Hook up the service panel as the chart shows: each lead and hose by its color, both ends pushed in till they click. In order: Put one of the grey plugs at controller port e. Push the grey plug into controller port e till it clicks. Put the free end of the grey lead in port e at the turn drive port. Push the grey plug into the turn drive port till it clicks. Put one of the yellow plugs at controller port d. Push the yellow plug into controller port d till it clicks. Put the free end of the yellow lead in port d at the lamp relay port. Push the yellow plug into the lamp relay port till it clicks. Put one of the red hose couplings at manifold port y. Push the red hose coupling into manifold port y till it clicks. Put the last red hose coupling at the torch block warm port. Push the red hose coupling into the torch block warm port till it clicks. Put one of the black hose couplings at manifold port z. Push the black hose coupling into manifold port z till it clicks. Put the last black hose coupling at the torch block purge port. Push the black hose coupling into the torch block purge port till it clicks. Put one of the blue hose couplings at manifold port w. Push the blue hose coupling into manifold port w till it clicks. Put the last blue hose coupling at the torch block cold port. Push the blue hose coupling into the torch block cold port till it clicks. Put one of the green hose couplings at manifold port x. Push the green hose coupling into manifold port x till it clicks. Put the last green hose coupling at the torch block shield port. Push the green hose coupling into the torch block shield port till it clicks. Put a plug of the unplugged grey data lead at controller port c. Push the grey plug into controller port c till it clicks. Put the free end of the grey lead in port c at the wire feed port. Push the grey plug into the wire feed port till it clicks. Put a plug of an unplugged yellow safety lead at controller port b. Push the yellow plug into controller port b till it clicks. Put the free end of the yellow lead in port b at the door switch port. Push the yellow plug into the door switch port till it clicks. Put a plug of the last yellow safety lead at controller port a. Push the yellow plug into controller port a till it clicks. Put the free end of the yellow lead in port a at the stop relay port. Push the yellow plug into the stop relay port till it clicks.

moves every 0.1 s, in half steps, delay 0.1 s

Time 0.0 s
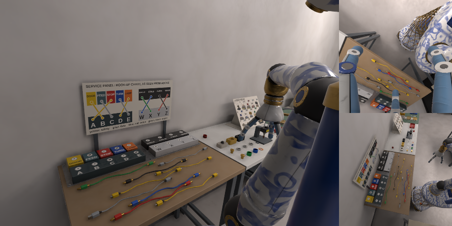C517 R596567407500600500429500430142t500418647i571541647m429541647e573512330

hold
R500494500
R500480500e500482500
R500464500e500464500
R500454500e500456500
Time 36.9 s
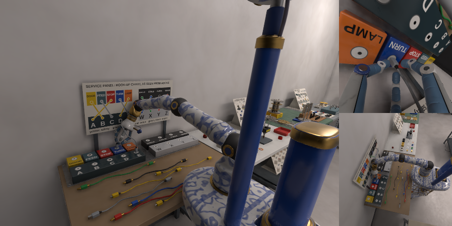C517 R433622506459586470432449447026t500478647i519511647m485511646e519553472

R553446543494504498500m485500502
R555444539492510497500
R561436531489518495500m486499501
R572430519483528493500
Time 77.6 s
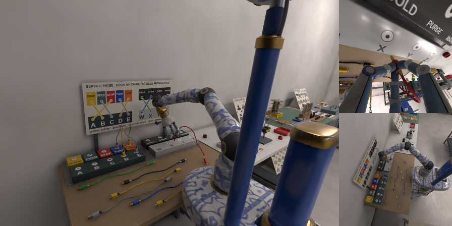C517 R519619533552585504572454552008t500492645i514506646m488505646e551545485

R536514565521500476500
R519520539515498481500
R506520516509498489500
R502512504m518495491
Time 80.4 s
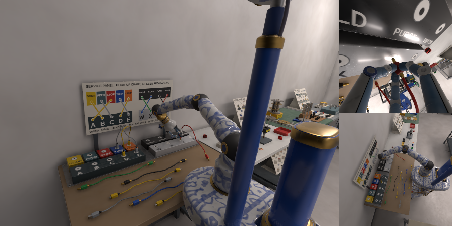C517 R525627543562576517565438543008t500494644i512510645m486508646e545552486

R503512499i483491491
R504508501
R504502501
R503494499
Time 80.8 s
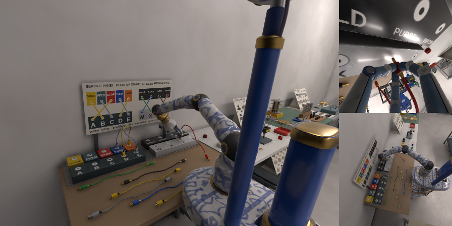C517 R525627543562577516565438544009t500493644i512509645m487507646e545552486

R501488498t500501500
R500486500
R500488500
hold
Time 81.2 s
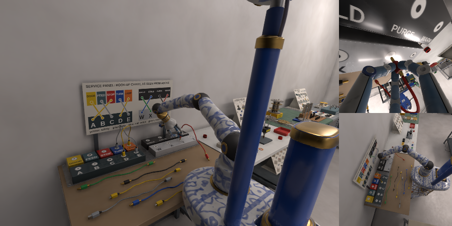C517 R525625543562577516565438544008t500492645i513507646m488506646e546550486

hold
hold
R501502498507502504500e518494502
R503506499512502511500
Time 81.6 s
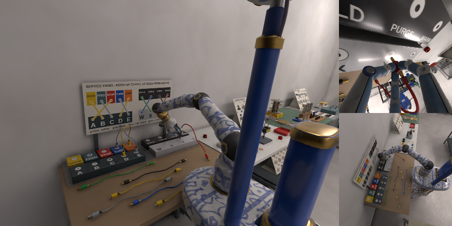C517 R525625543561577517566438542008t500492645i513507646m488506646e547550486

R504510501509500508500
R500512500
R500512500
R500512500
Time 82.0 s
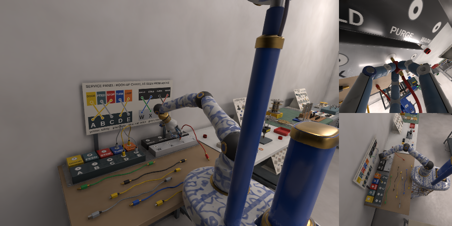C517 R525627543558579521568439540008t500492645i513507646m488507646e550549486

R502516501
R502520501
Rm520495489
Rt500505496i486491492m516490491
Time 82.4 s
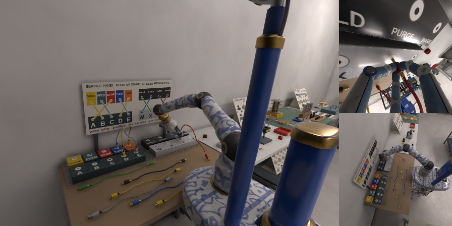C517 R525627543559578521568438539008t500494644i512509646m488508646e549549486

hold
R503516499
R503508499t500501500i485494493m517495492
R503506499
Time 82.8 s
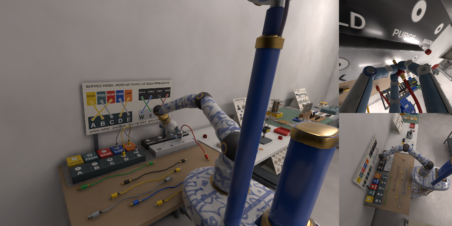C517 R525628543558579521568439540004t500497642i513506645m487504646e549550486

R503504499m517496492
R503498499
R503490499i485495493
R502484501m518497491
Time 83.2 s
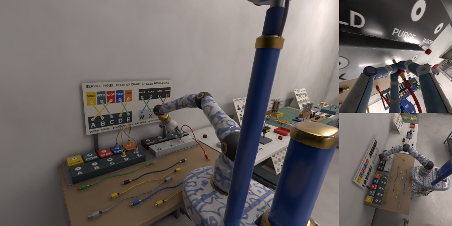C517 R525628543558579520569439540005t500496642i513506645m487504646e550549486

R500484500i484495492
R500488500
hold
Rt500501500m519497491
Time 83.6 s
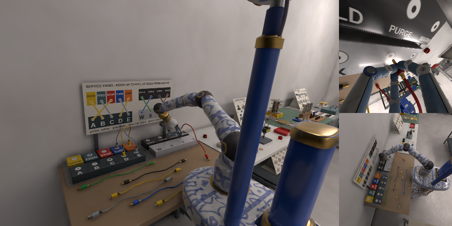C517 R525625543558579520569439540005t500496642i513506645m487504646e550548486

hold
Rm519498491
hold
R500498500i484496492
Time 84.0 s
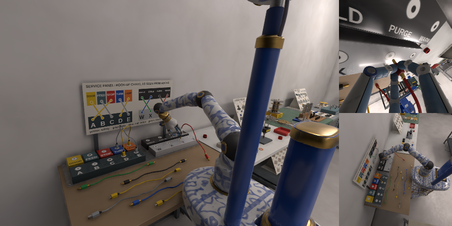C517 R525625543558579520569439540005t500496643i513506646m487504646e550548486

Rt500500499
hold
Rt500500501
hold
hold
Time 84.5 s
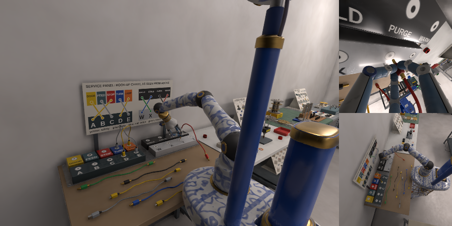C517 R525625543558579520569439540005t500495643i513506646m487504646e550548486

Ri483496492m520499490
R500504500499500504500
R498510499501500510500t500499500
R498512499502500511500
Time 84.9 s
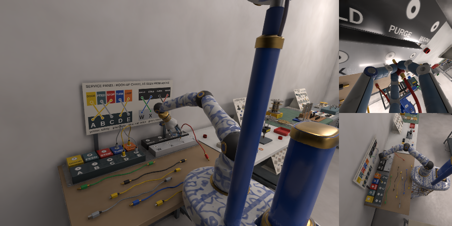C517 R525626543556580520570441540005t500496643i513506646m488505646e551547486

R498512499
R498512499
R498512499499500502500
R500512500
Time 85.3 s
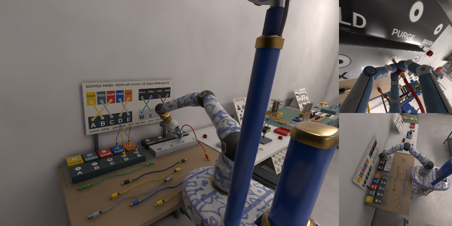C517 R524628543553582521572443539006t500495643i513506646m488505646e552547486

R503516499i482496492
R503518499
Rt500504497i485492492m514492492
hold
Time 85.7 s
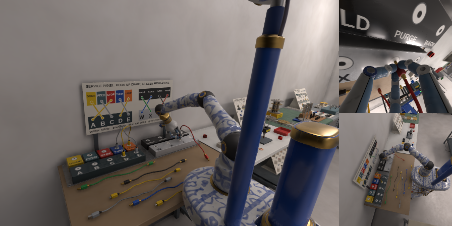C517 R524630543553582521572443540006t500495643i514506646m489506646e552548487

Rt500504498m514494493
Rt500504498i485496493
Rm515495493
R502506504494500494500
